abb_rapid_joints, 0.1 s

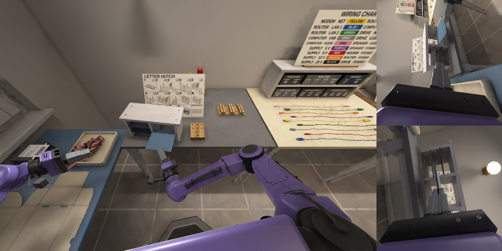R joints 60 17 69 105 -70 99 -12, 483 68 86, 96 29 0, 0 0 100, 3. L joints 131 105 38 103 -11 -64 19, 473 369 179, 48 -82 -31, -15 27 -95, 0. Torso joints 744. Base. Head -10 48. Camera 128 -13 659, 66 -12 -74, -17 -98 0
T_ROB_R: MoveAbsJ [60.1,17.1,68.9,104.6,-70.2,99.4,-12.3], vmax, fine, tool0;
T_ROB_R: g_MoveTo 2.9;
T_ROB_L: MoveAbsJ [131.5,105.0,37.7,102.9,-10.8,-64.3,18.7], vmax, fine, tool0;
T_ROB_L: g_MoveTo 0.0;
Set_torso [744.3];
Set_base [0.0,0.0,0.0];
Set_head [-10.1,48.1];

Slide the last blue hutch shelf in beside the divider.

T_ROB_R: MoveAbsJ [60.5,17.1,69.0,104.1,-69.7,98.6,-11.6], vmax, fine, tool0;
T_ROB_R: g_MoveTo 0.0;
T_ROB_L: g_MoveTo 0.4;
Set_base [-0.1,0.0,0.0];
